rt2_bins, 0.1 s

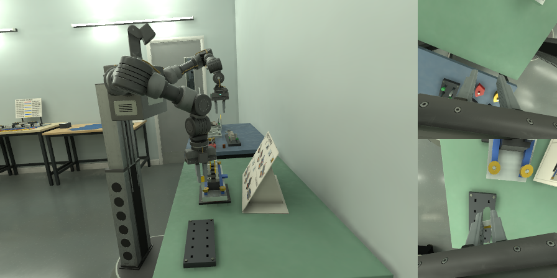R 456 -429 192, 0 0 -100, 88 47 0, 13. L 451 269 362, 0 0 -100, -93 -36 0, 36. Base. Camera 646 -1278 552, -17 96 -23, 98 16 -6

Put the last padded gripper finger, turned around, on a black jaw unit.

0 128 144 131 128 128 165 255 128 128 128 128 128 128 171 128 128 128
